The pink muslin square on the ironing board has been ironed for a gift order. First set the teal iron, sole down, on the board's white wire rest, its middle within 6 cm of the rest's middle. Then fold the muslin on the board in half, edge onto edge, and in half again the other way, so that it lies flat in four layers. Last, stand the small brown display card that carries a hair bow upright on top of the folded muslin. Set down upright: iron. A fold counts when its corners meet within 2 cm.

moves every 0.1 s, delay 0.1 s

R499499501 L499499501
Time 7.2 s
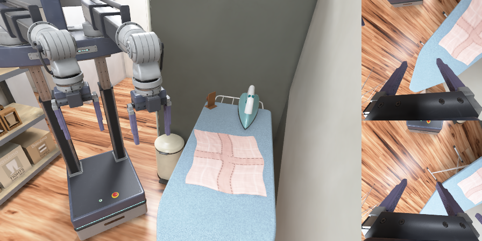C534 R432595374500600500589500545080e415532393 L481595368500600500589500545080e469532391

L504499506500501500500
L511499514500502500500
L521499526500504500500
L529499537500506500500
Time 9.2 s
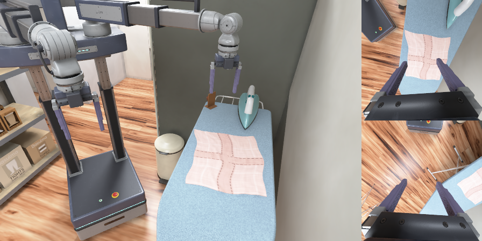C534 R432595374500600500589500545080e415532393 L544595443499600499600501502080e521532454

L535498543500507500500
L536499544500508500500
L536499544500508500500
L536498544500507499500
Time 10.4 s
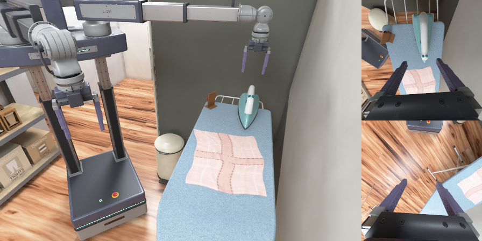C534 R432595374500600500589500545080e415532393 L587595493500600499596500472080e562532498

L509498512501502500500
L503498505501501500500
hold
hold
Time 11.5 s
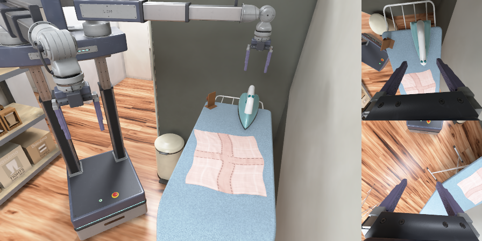C534 R432595374500600500589500545080e415532393 L591595498500600500595500469080e566532502

hold
R499501500 L499500499
R499507500e500508500 L499507499e500508500
R499516500e500517500 L499515500e500517500
R499524500e500522500 L499524500e500522501
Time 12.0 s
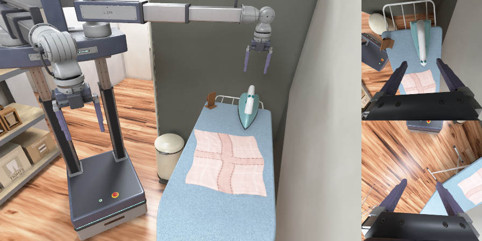C534 R432597374500600500589500545080e415534393 L591597497500600500595500469080e566534502

R499528500e500524500 L499528500e500524501
R499529500e500524500 L498529500e500524500
R499529500e500523500 L498528500e500523500
R499526500e500523500 L499525500e500523500
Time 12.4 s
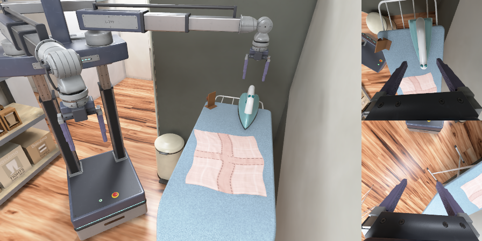C534 R432607374500600500589500545080e415543393 L591607497500600500595500469080e566543502

R498519500e500520500 L499518500e500520500
hold
hold
hold
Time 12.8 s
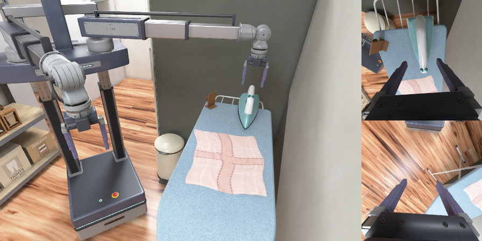C534 R432614374500600500589500545080e415551393 L591614497500600500595500469080e566551502

hold
hold
R499501499 L499500499
R499506499e500507500 L499505500e500507500
R499514500e500515500 L499513500e500515500
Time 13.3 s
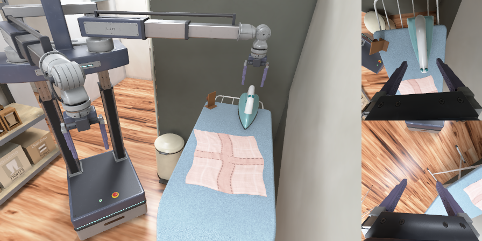C534 R432614374500600500589500545080e415551393 L591614497500600500595500469080e566551502

R499522500e500521500 L499522500e500521501
R499528500e500524500 L499527500e500524500
R499529500e500524500 L499529500e500524500
R499529500e500523500 L499528500e500523500
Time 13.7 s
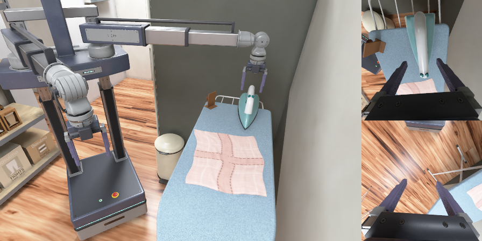C534 R432623374500600500589500545080e415558393 L591623497500600500595500469080e566558502

R499527500e500523500 L499527500e500523500
R499523500e500523500 L498522500e500523500
R499515500e500516500 L498514499e499516500
hold
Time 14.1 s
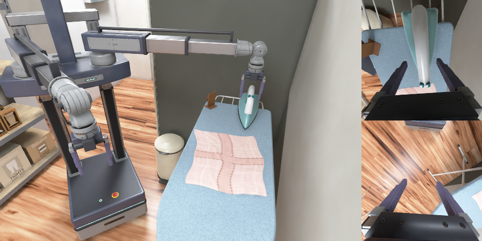C534 R432632374500600500589500545080e415569393 L591633498500600500595500469080e566569502

L499497500
hold
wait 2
L499498500500500500460
L499498500500500500460
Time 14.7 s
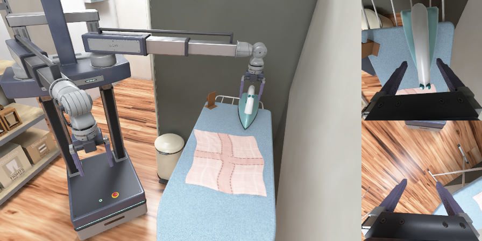C534 R432633374500600500589500545080e415570393 L591633498500600500595500469080e566570502

L499498500500500500460
hold
hold
L499498499500500500460
L499498499500500500460
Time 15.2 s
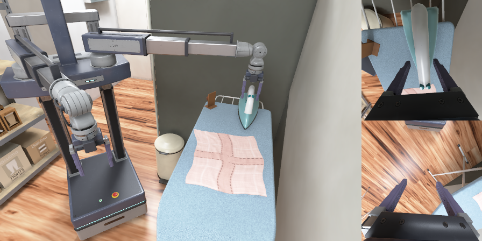C534 R432633374500600500589500545080e415570393 L591633498500600500595500469058e566570502

L499498500500500500460
L498498500500500499460
L498498500500500500464
hold
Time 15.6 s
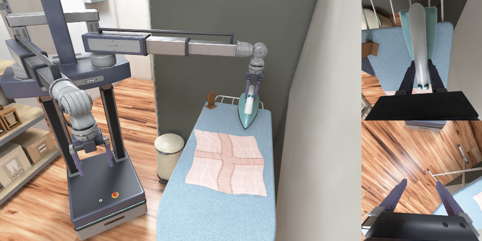C534 R432633374500600500589500545080e415570393 L591633497500600500595500469030e566570502

hold
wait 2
R498497500 L497496501
R498492500e500493500 L497491501e498493501
R498484500e500486500 L497483501e499486501
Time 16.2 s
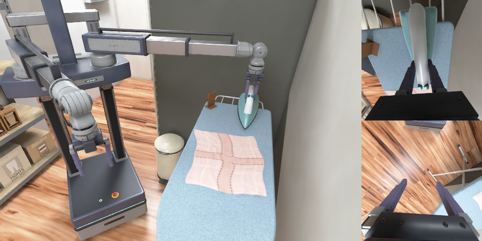C534 R432632374500600500589500545080e415570393 L591633497499600500595500469029e566570502

R498478500e500480500 L498477500e499480500
R498479500e501480500 L498473500e500480500
R498486500 L499480500
hold
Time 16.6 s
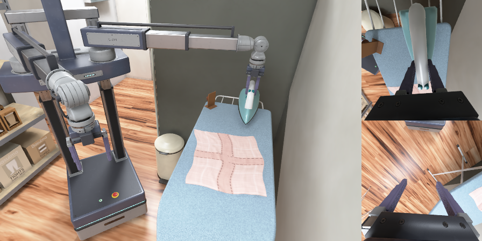C534 R432625374500600500589500545080e415563393 L591625497499600500595500469029e566563502

hold
hold
hold
L498492504500496499500
L498493509500492499500
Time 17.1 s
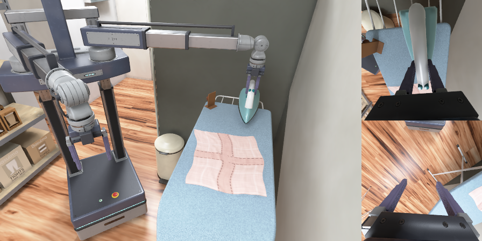C534 R432625374500600500589500545080e414562393 L591625497499600500595500469029e566562502

L498493516500487500500
L498493519501483500500
R499498501 L498493521501481500500
L498493521500482499500
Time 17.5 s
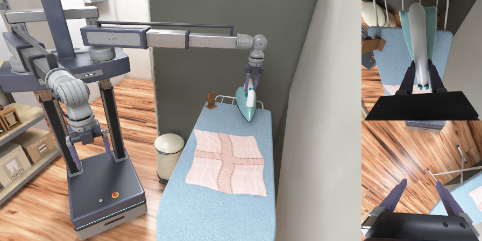C534 R432625374500600500589500545080e414562393 L591625503500600500599500486029e565562507

L498493521500482500500
R498498500 L499493521500482500500
L499493521501481500500
L498493520500482500500
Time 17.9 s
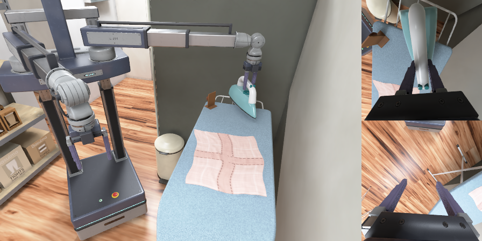C534 R432625374500600500589500545080e415562393 L591625511500600500599500513029e565562514

L498493521500482500500
L498493522500481500500
L498493521501481500500
L498493521501482500500
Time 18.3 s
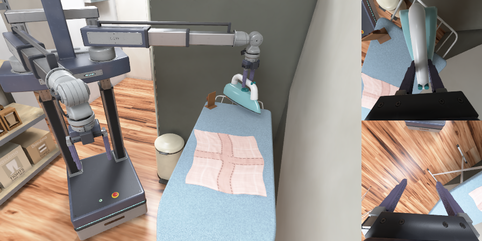C534 R432625374500600500589500545080e415562393 L591625520500600500592500540029e565562522

L498493521500482500500
L498493521500481500500
L498493520500481500500
L498493520501481500500
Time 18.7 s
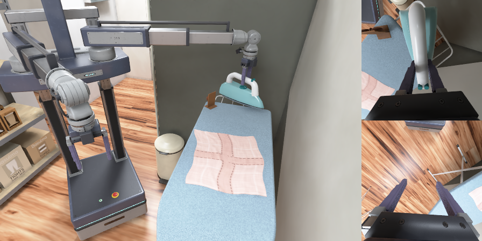C534 R432625374500600500589500545080e415562393 L591625528500600500578500563029e565562529

L499493520500482500500
L498493521500482500500
L498493521500482500500
L498493520501482500500
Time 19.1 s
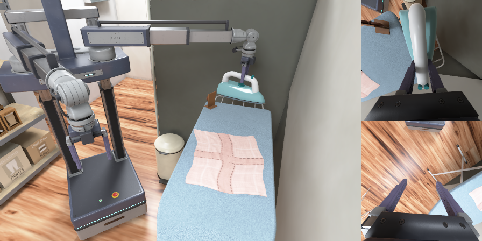C534 R432625374500600500589500545080e415562393 L591625537500600500558500582029e565562537

L499493518500484500500
L499493514500486500500
L498493511500490500500
L498493508500493500500
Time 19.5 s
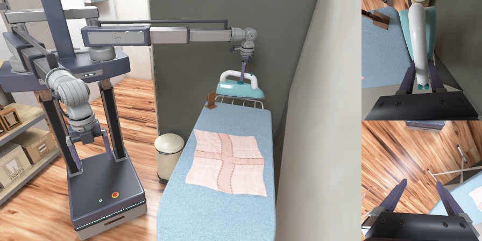C534 R432625374500600500589500545080e415562393 L591625545500600500534500594029e565562544

L498493505500496500500
hold
hold
hold
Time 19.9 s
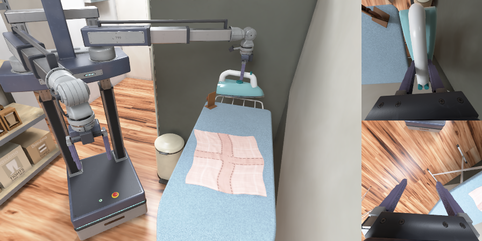C534 R432625374500600500589500545080e415562393 L591625547500600500530500595029e565562545

R498500500 L498495499
R498507500e501508501 L498502499e501508500
R498517500e501516501 L498511500e501516500
R499526500e501522501 L499520500e501522500
R499528500e501524500 L499522500e501524501
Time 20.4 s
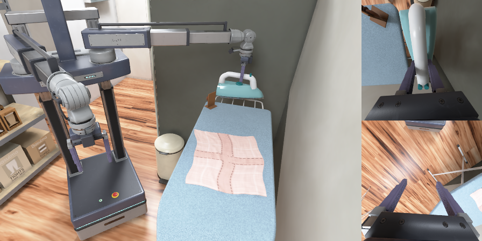C534 R432630374500600500589500545080e415568393 L591631547500600500530500595029e565568545

R499525500e501523500 L499519500e501523500
R498518500e500519500 L498513500e500519500
Re500510500 Le500510500
hold
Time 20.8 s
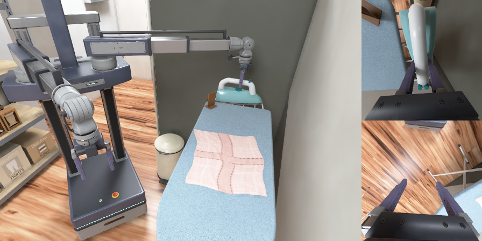C534 R432637374500600500589500545080e415574393 L591638546500600500530500595029e565574545

R499500500
hold
hold
L498499500500500500533
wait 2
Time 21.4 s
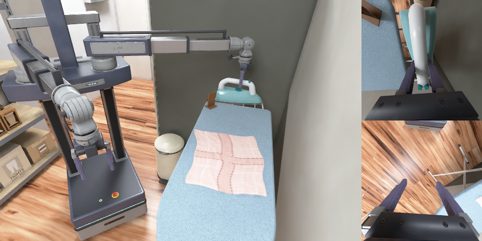C534 R432637374500600500589500545080e415575393 L591638547500600500530500595029e566575545

hold
hold
hold
L499498499
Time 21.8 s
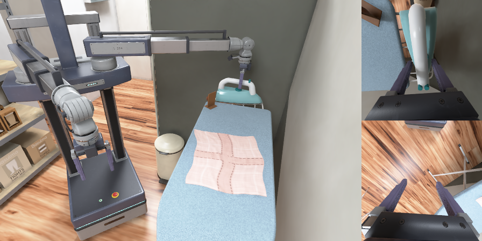C534 R432638374500600500589500545080e415575393 L591638547500600500530500595057e566575545

hold
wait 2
R499498500 L499497500
R499493500e500494500 L499492500e500494500
R499485500e500485500 L499484500e500485500
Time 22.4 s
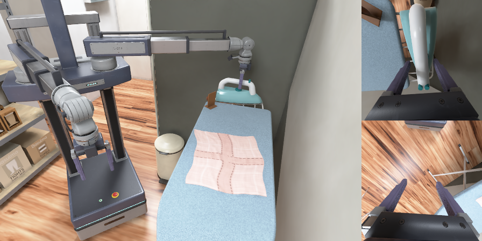C534 R432637374500600500589500545080e415575393 L591638546500600500530500595062e565575545

R499476499e500480500 L499475500e500480500
R499471499e500476500 L499469500e500476500
R499468500e500476500 L499467500e500476500
R499469500e500477501 L499468500e500477500
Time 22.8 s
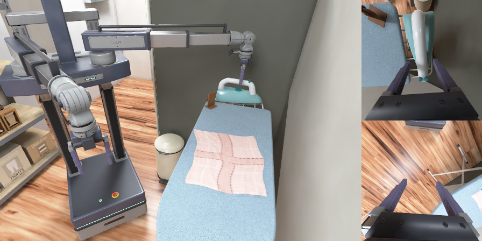C534 R432629374500600500589500545080e415567393 L591629547500600500530500595062e566567545

R499473500e500477500 L499472500e500477500
R499480500e500481500 L499479500e500481500
hold
hold
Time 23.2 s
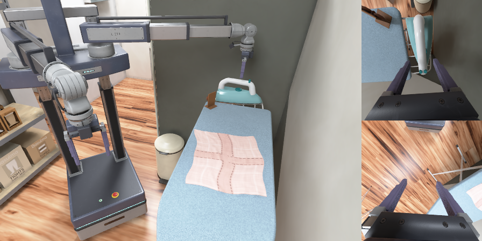C534 R432620374500600500589500545080e415558393 L591620547500600500530500595062e565558545

hold
L492499490500497500497
R499499499 L484498480500495500494
L473498468500492499500
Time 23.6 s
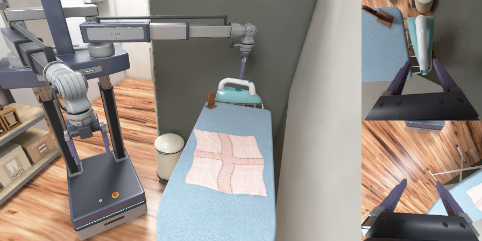C534 R432620375500600500589500545080e415558393 L589621544500600500528500596062e565558544

L467498462500490499490
L463498457500489500500
L463498458500489500496
L463498457500489500500
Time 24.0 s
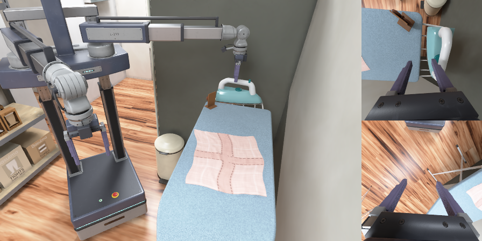C534 R432620374500600500589500545080e415558393 L574620527500600500512500599048e548558528

L463498457500489500496
L463498457500489500500
L462498457500489500496
L462498457499489500500
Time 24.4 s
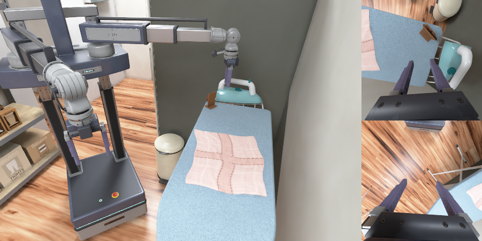C534 R432620374500600500589500545080e415558393 L561620511501600501498499600041e537558516

L463498458499489501496
L463499458499489501500
L462499457500489500496
L463499458500489500500
